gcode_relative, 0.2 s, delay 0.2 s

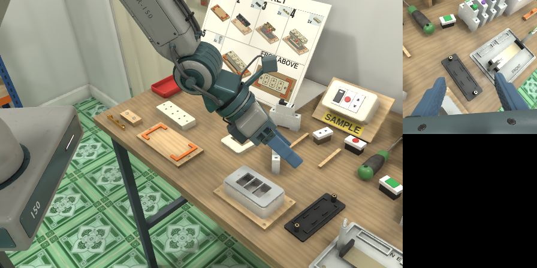R 639 12 169, 68 -13 -73, 13 -95 29, 66. Camera 551 -530 636, -10 79 -61, 99 5 -9

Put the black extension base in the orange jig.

G91 G1 X27.6 Y0.3 Z-25.2 A3.2 B5.8 C9.2 S65.7
